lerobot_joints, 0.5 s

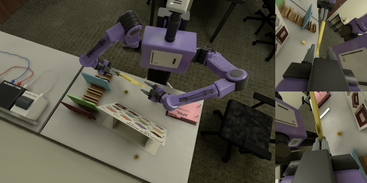R joints 159 -11 -50 132 81 -120 -90, 268 -297 217, -14 76 -64, 81 -29 -52, 9. L joints 120 26 61 105 27 -61 -47, 343 -98 236, -53 -76 -37, -79 29 54, 42. Torso joints 631. Base. Camera 775 -68 1048, -43 -8 -90, -19 98 1
{"right_j1.pos": 158.9, "right_j2.pos": -11.3, "right_j3.pos": -50.2, "right_j4.pos": 131.8, "right_j5.pos": 80.8, "right_j6.pos": -120.2, "right_j7.pos": -89.8, "right_grip.pos": 10, "left_j1.pos": 119.8, "left_j2.pos": 25.5, "left_j3.pos": 61.0, "left_j4.pos": 105.5, "left_j5.pos": 26.9, "left_j6.pos": -61.0, "left_j7.pos": -46.8, "left_grip.pos": 45, "t1.pos": 630.8, "forward.pos": 0.0, "left.pos": 0.0, "turn_left.pos": 0.0}

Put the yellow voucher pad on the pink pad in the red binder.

{"right_j1.pos": 158.9, "right_j2.pos": -10.9, "right_j3.pos": -50.2, "right_j4.pos": 131.6, "right_j5.pos": 80.9, "right_j6.pos": -120.5, "right_j7.pos": -89.7, "right_grip.pos": 0, "left_j1.pos": 119.5, "left_j2.pos": 22.2, "left_j3.pos": 62.6, "left_j4.pos": 103.9, "left_j5.pos": 26.3, "left_j6.pos": -57.7, "left_j7.pos": -48.4, "left_grip.pos": 45, "t1.pos": 630.9, "forward.pos": 0.0, "left.pos": 0.0, "turn_left.pos": 0.0}
